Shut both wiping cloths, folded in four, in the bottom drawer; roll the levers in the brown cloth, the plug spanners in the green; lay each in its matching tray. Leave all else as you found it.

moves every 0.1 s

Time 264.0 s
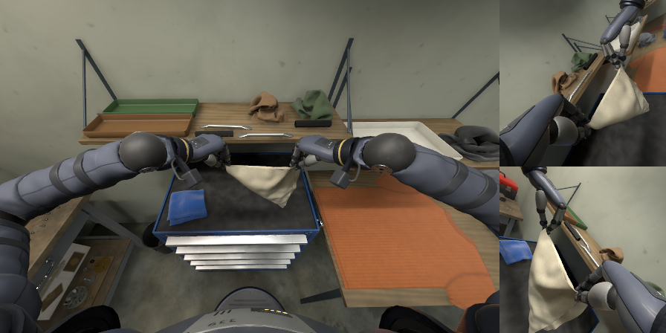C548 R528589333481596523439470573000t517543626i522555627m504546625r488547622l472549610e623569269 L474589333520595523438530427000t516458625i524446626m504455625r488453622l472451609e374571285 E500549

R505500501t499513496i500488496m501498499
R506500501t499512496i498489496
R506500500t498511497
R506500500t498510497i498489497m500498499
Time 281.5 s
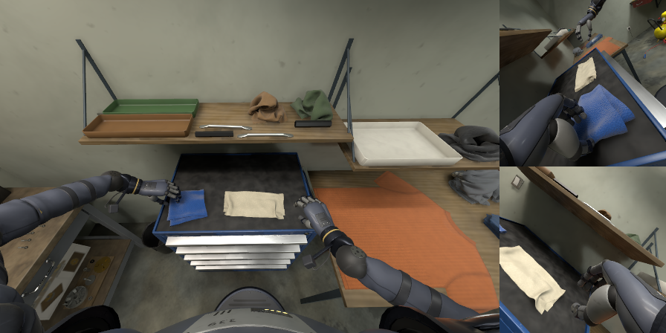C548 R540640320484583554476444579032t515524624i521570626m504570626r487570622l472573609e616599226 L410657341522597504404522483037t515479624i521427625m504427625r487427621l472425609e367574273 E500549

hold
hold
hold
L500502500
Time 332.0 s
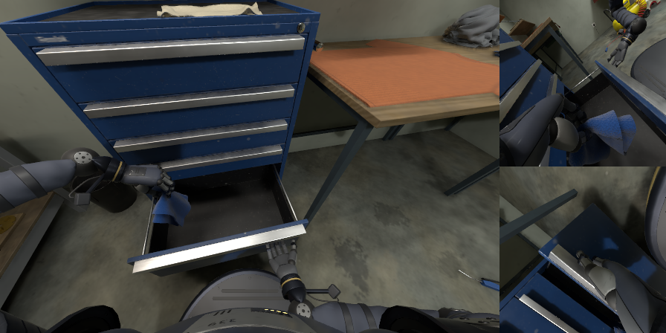C548 R520644303480471593500595530000t564596580i524581604m504585611r487578604l468597606e601615241 L423618326515599503403515479008t516464624i522441626m504441625r487448622l472447609e357555254 E500549

Rl500501499 L519506504500499500500
Rl500504498 L524508505
Rl500505497 L526510505500499500500
Rl500504498 L527513506500499500500
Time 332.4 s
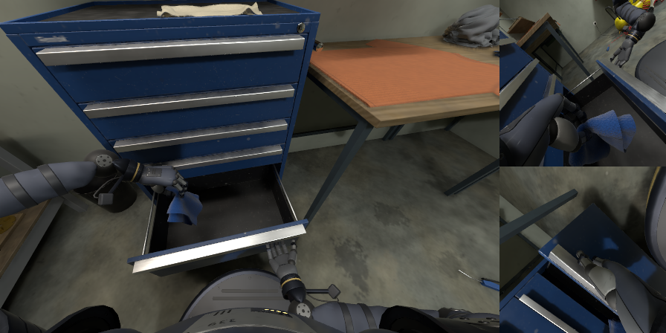C548 R520644303480471593500595530000t564596580i524581604m504585611r487578604l468599605e601615241 L433622328515599503404515477008t516464624i522441626m504441625r487448622l472447609e359557260 E500549

L527514506500499500500
Ri499499499l500501499 L527515506500498500500
Rl500499501 L527515507
Rl500498501 L526516507
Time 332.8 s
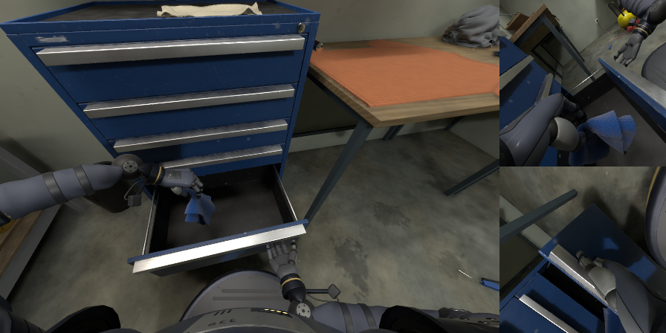C548 R520644303480471593500595530000t564596580i524581603m504585611r487578604l468599605e601615241 L445629331515599503404515476008t516464624i522441626m504441625r487448622l472447609e363561270 E500549

L525517507501499500500
Ri500499500 L525518507501498500500e513506522
L524519507
L523520507
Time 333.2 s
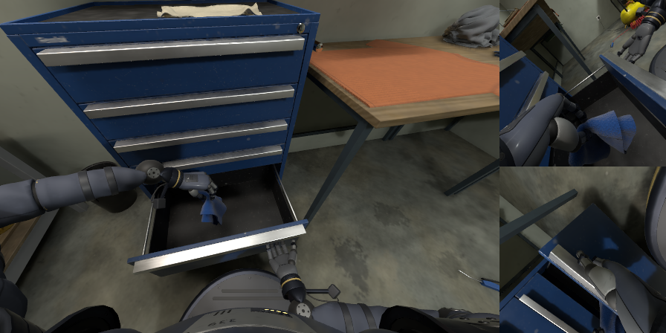C548 R520644303480471593500595530000t564596580i524581604m504585611r487578604l468599605e601615241 L455638334515599504405515474008t516464624i522441626m504441625r487448622l472447609e368564279 E500549

L523522505500500499500
L523522505
L521523506501499499500
L519524506501499498500
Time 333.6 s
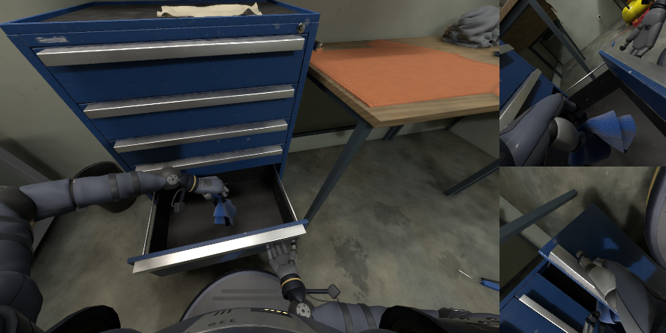C548 R520644303480471593500595530000t564596580i524581604m504585611r487578604l468599605e601615241 L465648337516599504405517473008t516464624i522441626m504441625r487448622l472447609e375570287 E500549

L518525505
L518525505501500499500
L517526505501500499500
L516526505
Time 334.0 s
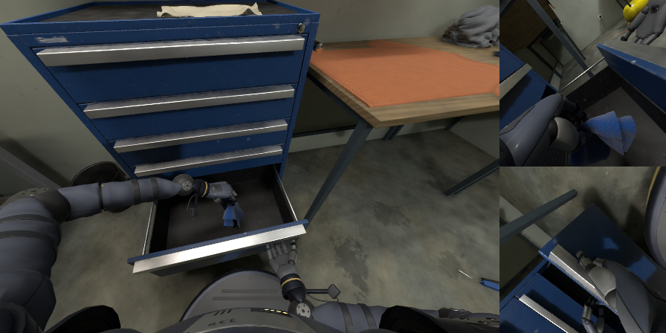C548 R520644303480471593500595530000t564596580i524581604m504585611r487578604l468599605e601615241 L473659339518598504405519474008t516464624i522441626m504441625r487448622l472447609e383578291 E500549

L514524504501500499500
L512521503
L508517502
L506512502
